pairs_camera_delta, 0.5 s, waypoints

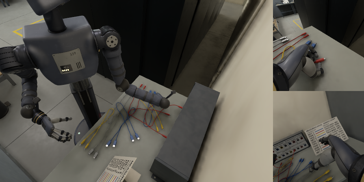R -353 190 786, 85 16 49, 31 60 -74, 96, tips 15 -12 123, 21 106 124, 4 106 125, -13 107 122, -28 104 102. L 205 71 1222, 36 32 88, 62 62 -48, 12, tips 17 -28 107, 17 -66 108, 7 -44 74, -10 -40 66, -21 -39 59. Base. Camera 979, 3 -64 -77

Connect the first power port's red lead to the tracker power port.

R: position x=+0 y=+0 z=+0 thumb thumb_x=+0 thumb_y=+0 thumb_z=+0 index index_x=+0 index_y=+0 index_z=+0 middle middle_x=+0 middle_y=+0 middle_z=+0 ring ring_x=+0 ring_y=+0 ring_z=+0 little little_x=+0 little_y=+0 little_z=+0 | L: position x=+0 y=+0 z=+0 grip=-9 thumb thumb_x=+0 thumb_y=-5 thumb_z=+0 index index_x=+1 index_y=+9 index_z=+0 middle middle_x=+0 middle_y=+0 middle_z=+0 ring ring_x=+0 ring_y=+0 ring_z=+0 little little_x=+0 little_y=+0 little_z=+0 | base forward=+0 left=+0 turn_left=+0.0
